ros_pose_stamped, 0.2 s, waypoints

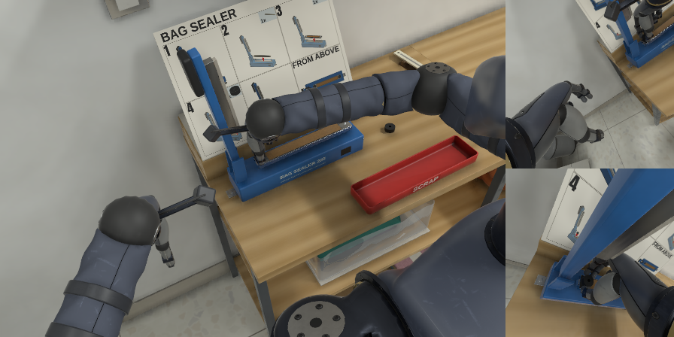R 579 98 91, 0 1 -100, 96 -27 0, 22, tips 15 29 124, 24 66 125, 6 66 125, -10 40 66, -22 39 59. L 395 358 184, 0 0 -100, -100 0 0, 70, tips 15 -4 125, 24 -89 126, 6 -89 125, -10 -40 66, -22 -39 60. Base. Camera -74 310 810, 64 -19 -74, -41 -90 -12
right_pose: {position: {x: 0.5789, y: 0.0983, z: 0.0905}, orientation: {x: -0.795, y: -0.606, z: -0.003, w: 0.002}}
right_gripper: {position: 0.0221}
right_thumb: {thumb_x: 0.0152, thumb_y: 0.0288, thumb_z: 0.1238}
right_index: {index_x: 0.0238, index_y: 0.0658, index_z: 0.1251}
right_middle: {middle_x: 0.0062, middle_y: 0.0659, middle_z: 0.1249}
right_ring: {ring_x: -0.0100, ring_y: 0.0397, ring_z: 0.0659}
right_little: {little_x: -0.0216, little_y: 0.0394, little_z: 0.0592}
left_pose: {position: {x: 0.3952, y: 0.3585, z: 0.1843}, orientation: {x: 0.708, y: -0.707, z: 0.000, w: 0.000}}
left_gripper: {position: 0.0700}
left_thumb: {thumb_x: 0.0152, thumb_y: -0.0042, thumb_z: 0.1245}
left_index: {index_x: 0.0237, index_y: -0.0890, index_z: 0.1256}
left_middle: {middle_x: 0.0060, middle_y: -0.0895, middle_z: 0.1253}
left_ring: {ring_x: -0.0099, ring_y: -0.0400, ring_z: 0.0656}
left_little: {little_x: -0.0217, little_y: -0.0388, little_z: 0.0599}
base: {forward: 0.0000, left: 0.0000, turn_left: 0.000}

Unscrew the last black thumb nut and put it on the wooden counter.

right_pose: {position: {x: 0.5790, y: 0.0984, z: 0.0914}, orientation: {x: -0.826, y: -0.564, z: 0.001, w: 0.001}}
right_gripper: {position: 0.0185}
right_thumb: {thumb_x: 0.0151, thumb_y: 0.0302, thumb_z: 0.1238}
right_index: {index_x: 0.0238, index_y: 0.0641, index_z: 0.1250}
right_middle: {middle_x: 0.0062, middle_y: 0.0641, middle_z: 0.1248}
right_ring: {ring_x: -0.0100, ring_y: 0.0398, ring_z: 0.0663}
right_little: {little_x: -0.0214, little_y: 0.0395, little_z: 0.0597}
left_pose: {position: {x: 0.3952, y: 0.3580, z: 0.1845}, orientation: {x: 0.707, y: -0.707, z: 0.000, w: 0.000}}
left_gripper: {position: 0.0705}
left_thumb: {thumb_x: 0.0154, thumb_y: -0.0038, thumb_z: 0.1245}
left_index: {index_x: 0.0237, index_y: -0.0892, index_z: 0.1255}
left_middle: {middle_x: 0.0060, middle_y: -0.0896, middle_z: 0.1253}
left_ring: {ring_x: -0.0099, ring_y: -0.0401, ring_z: 0.0662}
left_little: {little_x: -0.0212, little_y: -0.0390, little_z: 0.0598}
base: {forward: -0.0001, left: 0.0001, turn_left: 0.000}
